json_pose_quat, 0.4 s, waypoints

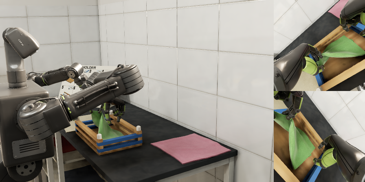R 427 76 117, -2 -5 -100, 96 29 -3, 23, tips 15 21 124, 15 73 125, 6 43 74, -10 40 66, -21 39 60. L 405 247 129, -13 -7 -99, -99 11 13, 22, tips 15 -28 124, 24 -66 125, 6 -65 125, -10 -40 66, -21 -40 59. Base. Camera -138 -1168 549, 47 85 -21, 87 -49 -3
{"right": {"position": [0.427, 0.076, 0.117], "rotation": [0.009, 0.594, 0.804, -0.026], "gripper": 0.023, "thumb": [0.015, 0.021, 0.124], "index": [0.015, 0.073, 0.125], "middle": [0.006, 0.043, 0.074], "ring": [-0.010, 0.040, 0.066], "little": [-0.021, 0.039, 0.060]}, "left": {"position": [0.405, 0.247, 0.129], "rotation": [0.072, 0.667, -0.741, -0.020], "gripper": 0.022, "thumb": [0.015, -0.028, 0.124], "index": [0.024, -0.066, 0.125], "middle": [0.006, -0.065, 0.125], "ring": [-0.010, -0.040, 0.066], "little": [-0.021, -0.040, 0.059]}, "base": [0.000, 0.000, 0.000]}

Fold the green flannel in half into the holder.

{"right": {"position": [0.436, 0.083, 0.107], "rotation": [0.069, 0.505, 0.859, -0.034], "thumb": [0.015, 0.020, 0.124], "middle": [0.006, 0.043, 0.075], "ring": [-0.010, 0.040, 0.065]}, "left": {"index": [0.023, -0.064, 0.125], "middle": [0.006, -0.067, 0.126], "little": [-0.021, -0.039, 0.060]}}
